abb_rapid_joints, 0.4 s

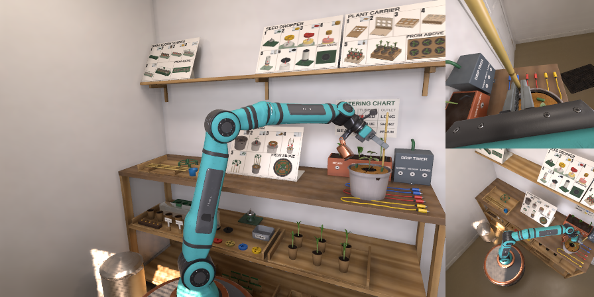R joints 45 9 85 -40 48 -126, 575 -664 223, 11 -78 -62, -99 -14 0, 6. Base. Camera -769 -604 501, 86 46 -22, 47 -88 -5
MoveAbsJ [45.0,9.2,85.0,-39.7,47.6,-125.6], vmax, fine, tool0;
g_MoveTo 6.5;
Set_base [0.0,0.0,0.0];

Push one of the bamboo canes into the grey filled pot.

MoveAbsJ [45.0,9.2,84.3,-39.6,48.2,-126.1], vmax, fine, tool0;
g_MoveTo 0.0;
